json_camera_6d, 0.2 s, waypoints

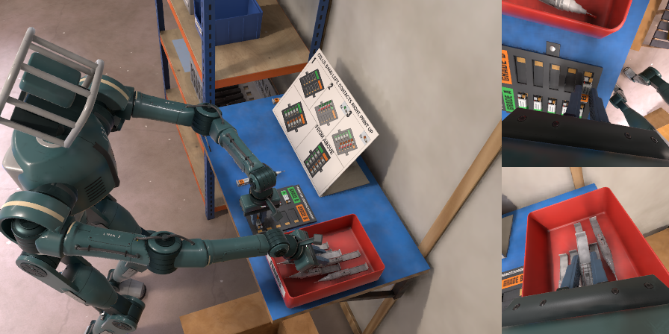R 211 263 1484, 69 29 66, 23 77 -59, 20. L 22 162 1575, -6 61 79, -94 23 -24, 15. Base. Camera 1378, 6 -62 -79
{"right": {"position": [0.211, 0.263, 1.484], "rotation": [0.680, -0.566, -0.467, 0.235, 0.771, -0.593], "gripper": 0.020}, "left": {"position": [0.022, 0.162, 1.575], "rotation": [0.326, 0.758, -0.565, -0.944, 0.226, -0.241], "gripper": 0.015}, "base": [0.000, 0.000, 0.000]}

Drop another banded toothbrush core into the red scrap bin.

{"right": {"position": [0.211, 0.263, 1.484], "rotation": [0.678, -0.563, -0.473, 0.234, 0.775, -0.587], "gripper": 0.035}, "left": {"position": [0.022, 0.162, 1.574], "rotation": [0.325, 0.758, -0.565, -0.944, 0.226, -0.241], "gripper": 0.000}, "base": [0.000, 0.000, 0.000]}
